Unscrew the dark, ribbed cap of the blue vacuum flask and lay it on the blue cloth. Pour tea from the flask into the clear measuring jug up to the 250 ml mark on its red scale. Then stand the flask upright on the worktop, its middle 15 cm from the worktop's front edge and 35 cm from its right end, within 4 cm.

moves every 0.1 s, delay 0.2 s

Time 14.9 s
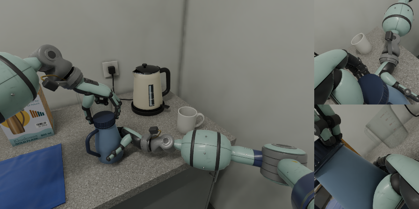C531 R452603357410517460459500591096t515479618i521616618m504616620r487616616e582587321 L457576358500600500411500454060t515491624i524416626m507416625r490457555e408544273

Rt500500499i500494504m500496503r500495503
Ri500495503r500496503
Rt500503501m500496502r500496502
Rt500503502i500496502m500496502r500496501
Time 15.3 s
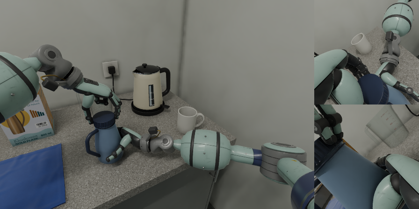C531 R452603357410517460459500591096t515477617i521611620m504613621r488610620e582586321 L457576358500600500411500455060t515491624i524416626m507416625r490457555e408544273

Rt500504502
Rt500505502i500496502m500497501r500498500
Rt500506502i500495502m500496501r500498500
Rt500495498i500503499m500502500r500499500
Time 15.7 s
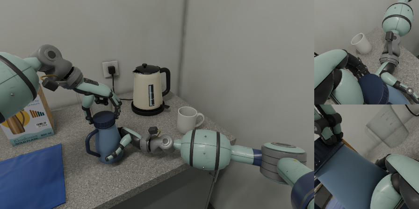C531 R452603357410517460459500591096t515482619i521607623m504609623r488606621e582586321 L457576358500600500411500455060t515491624i524416626m507416625r490457555e408544273

Rt500499501m500499502r500496500
Rt500503503m500496501r500493500
Rt500509505i500502499m500491501r500491500
Rt501500500m500490500r500490500
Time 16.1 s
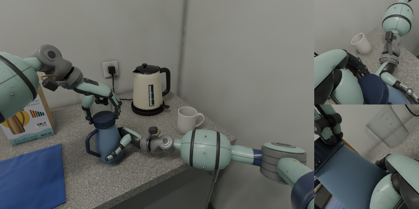C531 R452603357410517460459500591096t515481620i521608622m504607625r488602621e582586321 L457576358500600500411500454060t515491624i524416626m507416625r490457555e408544273

Rt501497498i500501500m500489500r500490500
Rm500489500r500500501
Ri500501499m500489500r500502500
Rm500490500
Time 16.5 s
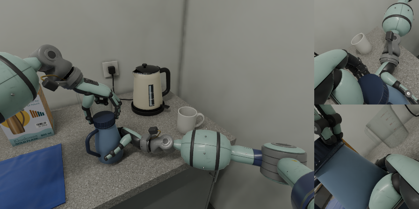C531 R452603357410517460459500591096t515483621i521610622m504594625r487593621e582587321 L457576358500600500411500455060t515491625i524416626m507416625r490457555e408544273

Rt500512504i500493503m500498500r500499500
Rt500526506i500485505m500495500r500496500
Rt501535505i500480505m500491499r500495501
Rt501526502m500487498r500497500 Lt503465493i498517498
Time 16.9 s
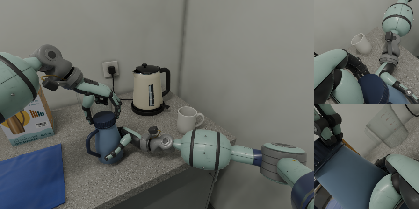C531 R452603357410517460459500591096t515487622i521607623m504590625r487595622e582587321 L457576358500600500411500454060t516491625i524416626m507416625r490457555e408544273

Rt501533503i499480502m500476496r500492500
Ri499482502
Ri500485502r500492500
Rt501535503i500488502 Lt502466494
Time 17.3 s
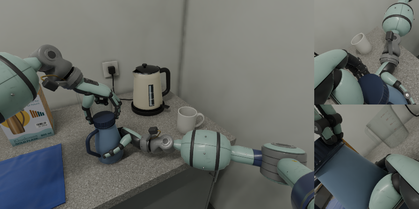C531 R452603357410517460459500591084t515494624i521595626m504590626r487593621e582587321 L457576358500600500411500454060t516491625i524416626m507416625r490457555e408544273

hold
L501499497501494500500
L501499498501487500500t502465493
L500498498500481500500
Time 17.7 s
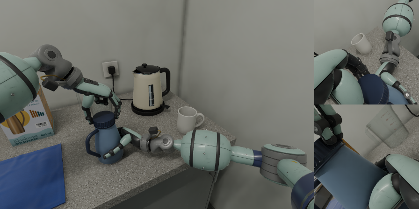C531 R452603357410517460459500591086t515492624i521596626m504590626r487593621e582587321 L457576358500600500411500453060t515491625i524416626m507416625r490457555e407544273

L500498498500478500500t508465493
L499498499500472500500t513465493m498518496e493492495
L499498499500465500500t517465494
L500498498500461500500
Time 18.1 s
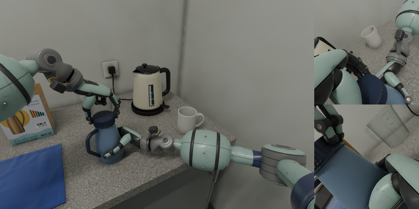C531 R452603357411517458458500591086t515492624i520596626m503590626r487593621e581588320 L457576358500600500428500431059t506490624i526418625m508415625r490457555e401541269

L501498498500460500500e506494504
L502499498500459500500
Rt501534503m501478496r501492501 L503499498500457500500t503464493i498517498m500515497
L503498497500455500500
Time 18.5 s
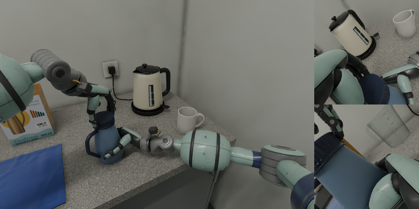C531 R452603357410517459458500591086t515492624i521596626m503590626r487593621e582588320 L456577358500600500477500403060t519492625i524416625m506417625r490457555e401536268

L503498497500452500500t501464493e533491517
Rr501493500 L502499497500450500500
L502498497500449501500
L502498497499449501500t501464493e554501520
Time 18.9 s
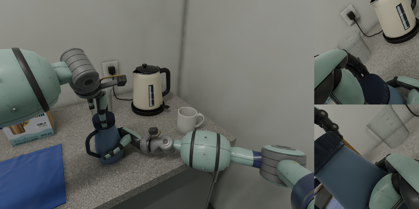C531 R452603357410517460459499591086t515492624i521596626m504590626r487593622e582587321 L456576358501600500544500410060t518491625i523416625m506417625r490457555e412531274

L503499497499452500500
L503499496500457500500
L502501494500461500500t502468495i499515499m500515497
L502501493499473500500t501485499i499507500m500507499
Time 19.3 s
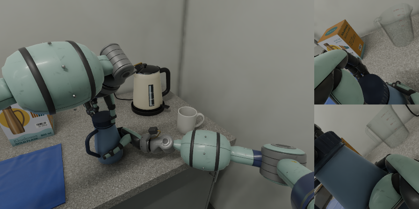C531 R452603357410517460459500591086t515492624i521596626m504590626r487593622e582587321 L456576358500600500593500463060t516491625i523416625m506416625r490457555e433531281

L502501494499489500500t501500500i499500500m500501500
Lt500501500i499500500m499500500
Rt500533503 Lt500501500i499500500m499500500
Li500499500m500499500
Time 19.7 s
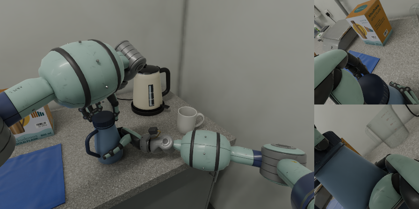C531 R452603357410517460459499591086t515492624i521596626m504590626r488593622e582587321 L456576358500600500600500494063t517493625i523415626m506415625r490457555e441532282

Lt500501500i500499500m501498500
Lt499506500i500495500m501494500r500501502
Lt499507500i500491500m500492500r500501505
L501500496t499506500i500492500r500501505
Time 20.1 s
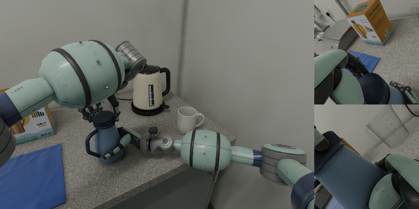C531 R452603357410517460459499591086t515492624i521596626m504590626r488593622e582587321 L457576358500600500600500493066t517494625i523413626m506413625r490457556e441532282

Li500497500m500497500r500501505
L500500498500511500500t499500500i500501500r500501505
L500499499500526500500r500501504e475498496
Rt501532503r500493501 L499499499500536500500r500501503
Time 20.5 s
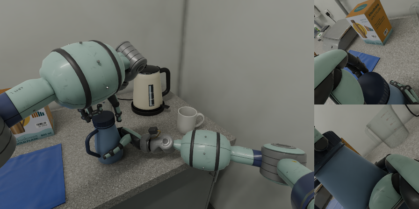C531 R452603357410517460459500591086t515492624i521596626m504590626r488593622e582587321 L457576358500600500600500491081t515501625i523405626m506406625r490458562e438532282

L499499498500542500500
L500500498500546500500e457502487
L501499499500548500500
L500499499500548499500
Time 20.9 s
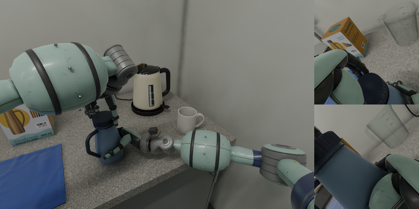C531 R452603357410517460459500591086t515492624i521596626m504590626r487593622e582587321 L457577358499600500579500438080t515500625i523406626m506406626r490460566e420530277

L500499498500547499500e466513485
L500499498500547499500
L500498499500544499500e481514491
L500498500500540499500
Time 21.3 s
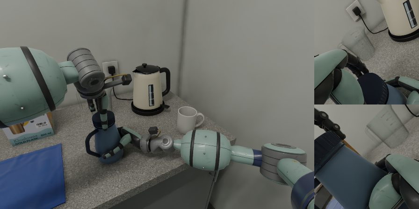C531 R452603357410517460459499591086t515492624i521596626m504590626r487593622e582587321 L457576358499600500518500402080t515500625i523406626m506406626r490460566e404533270

Rt500531503i499487502m501478497r500494500 L500499500501538500500
L500500499500537500500e504515504
L500499498500537499500
L501499498500538500500
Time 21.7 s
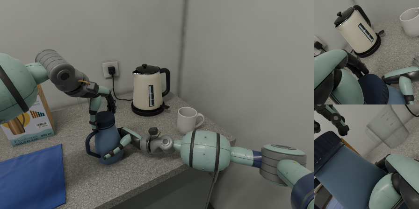C531 R452603357410517460459499591086t515492624i521596626m504590626r487593622e582587321 L457577358499600500458500409080t515500625i523406626m506406626r490460566e400538268

L501500498500538500500
L502500498500530500500
L502500497501514500500
L501499497501503500500
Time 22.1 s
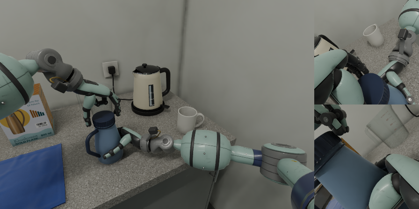C531 R452603357410517460459499591086t515492624i521596626m504589627r487593622e582587321 L457576358500600500416500445080t515500625i523406626m506406626r490460566e406543272

hold
Lt500498500i500502500m500503500
Lt500494500i500506500m500507500
Lt500491500i500509500m500510500
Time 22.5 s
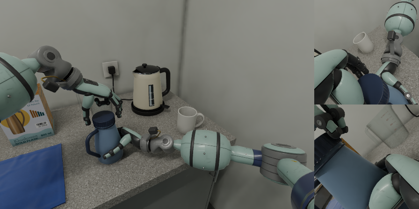C531 R452603357410517460459499591086t515492624i521596626m504589627r487593622e582587321 L457576358501600500413501451080t515500625i523406626m506406626r490460566e406543273

Lt500490500i500510500m500510500
Lt500494500i500510500m500505500
Lt500501500i500499500m500501500
Lt501489500i500504500m500506499r500500499
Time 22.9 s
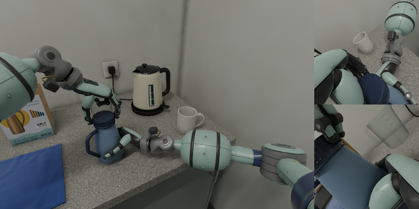C531 R452603357410517460459499591086t515492624i521596626m504589627r487593622e582587321 L457576358500600500413501451063t515494625i523415626m506416626r490460566e406543272

Lt502475497i499510499m500512497r500500497
Rr501493501 Lt502465494i499516498m500516496
Lm500516496r500500497
L501498498500492500500t503465494i499518498m500518496r500500497e502494500
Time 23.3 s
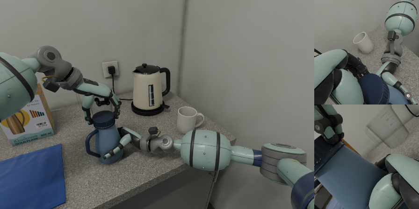C531 R452603357410517460459499591086t515492624i521596626m504589627r487593622e582587321 L457577358500600500413501451061t515492625i524416626m506417625r490460564e406543272

L501498498500476500500
Rr500495500 L500497498500465500500i498517498r500500497
L500497498500463500500
L501497498500464500500t504465493r500499497e500482498
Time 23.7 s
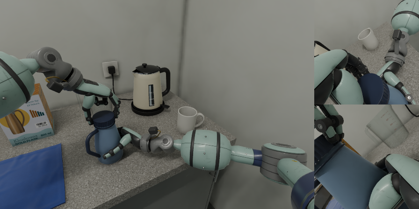C531 R452603357410517460459499591086t515492624i521596626m504589627r488593623e582587321 L457576358500600500426500432060t514492625i524417626m507417625r490460560e401538269

L501497497500463500500e504484500
L501497497500461500500e510496506
L501496497500460499500r500499499
L502496498500456499500
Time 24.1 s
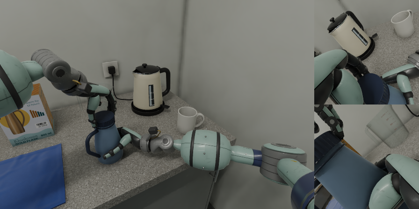C531 R452603357410517460459500591086t515492624i521596626m504589627r487593623e582587321 L456577358499600500473500404060t514492625i524417626m506417625r490459557e400531267

L502496498500452500500
L503496497500451500500e541491520
L503495497500451500500
L502495497499451500500t505466494r500499499
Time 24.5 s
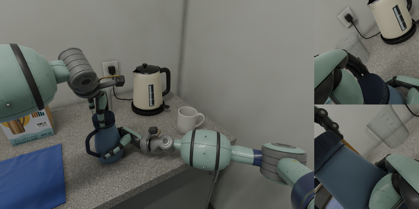C531 R452603357410517460459500591086t515492624i521596626m504589627r487593623e582587321 L456576358500600500540500408060t514492624i524417626m506417625r490458556e412526273

L502495497499451500500
L502495496500456500500
L503495495500462500500
L502500494499467499500
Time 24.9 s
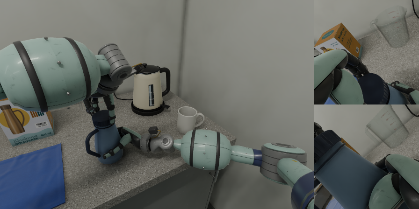C531 R452603357410517460459500591086t516492624i521596626m504589627r487593623e582587321 L456575358500600500591500458060t516492625i524417626m506417625r490457556e431526280

Ri499488501r501494501 L502502494499479499500t502467494i498517498
L502502495499492500500
hold
hold
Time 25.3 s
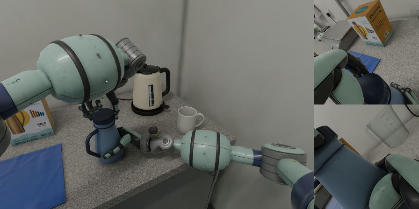C531 R452603357410517460459499591085t515492624i521595626m504589627r488593623e582587321 L457575358500600500600500496060t517492625i524417626m506417625r490457555e443529282

L501495496
L500488496e512496500
L498481495t500466494m500517496
L494479493500501499500
